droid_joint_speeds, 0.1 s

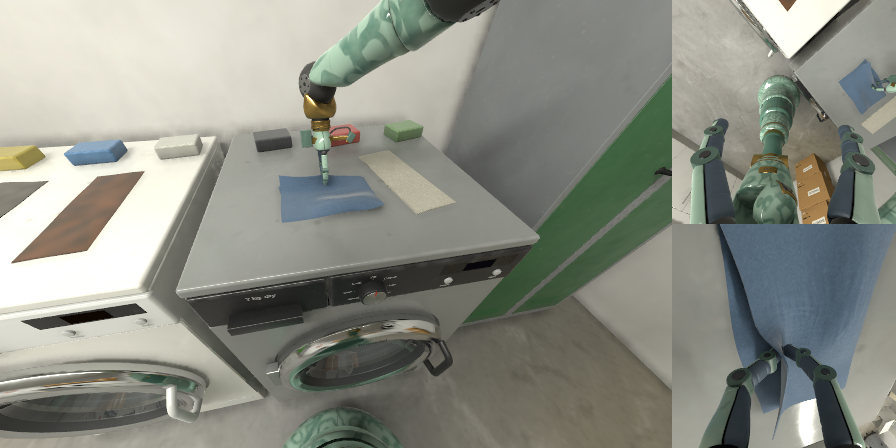R joints 53 61 -80 60 97 -70 -143, 335 -400 26, -18 18 -97, -70 67 25, 0, tips 0 -5 98, 0 4 99. L joints 110 11 -78 87 -73 106 -10, 357 -36 407, 0 0 -100, 0 -100 0, 83, tips 0 50 96, 0 -49 97. Torso joints 500. Head -55 43. Camera 79 -70 284, 41 -60 -68, -82 -57 0

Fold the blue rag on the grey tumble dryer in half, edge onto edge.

[-0.01, 0.00, 0.00, -0.01, 0.00, 0.01, -0.01, 1.00, 0.000, 0.000, 0.000, 0.000, 0.000, 0.000, 0.00, 0.00, 0.00, 0.00, 0.00, 0.00, 0.00, 0.00, 0.000, 0.000, 0.000, 0.000, 0.000, 0.000, 0.000, 0.00, 0.00]
